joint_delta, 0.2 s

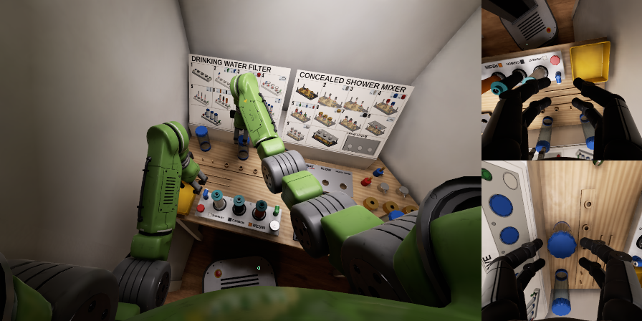R joints -12 33 20 49 135 127 -13, 625 -81 165, 0 0 -100, -94 34 0, 57, tips 19 -37 147, 18 37 147, -18 37 147, -18 -37 147. L joints -12 -42 85 70 118 150 10, 400 129 217, 0 0 -100, 51 86 0, 34, tips 19 25 147, 18 -25 146, -18 -25 146, -18 25 147. Torso joints 836. Base. Camera 101 -7 847, 51 -6 -86, -12 -99 0

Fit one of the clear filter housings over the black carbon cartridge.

R501508490502496509498499t500500500i500500500m500500500r500500500 L500494519492490512490501t500500500i500500500m500500500r500500500 T493 B500500500
